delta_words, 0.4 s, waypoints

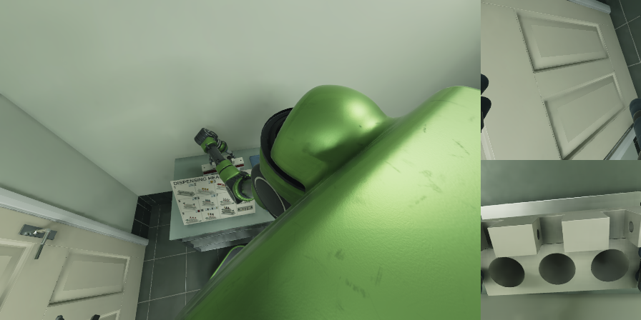R -115 829 582, 1 100 0, -97 1 -25, 126, tips 0 -80 143, 12 69 146, -12 69 146. L -569 808 -164, -65 71 28, 65 71 -27, 126, tips 0 75 145, 12 -74 147, -12 -74 147. Base. Head -52 55. Camera 980, 0 82 57, 100 0 0

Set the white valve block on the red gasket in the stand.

R left 2 tipnear 1 tipright 1 close 9t500529509i500473504m500472505 L right 0 B500500500 E500500
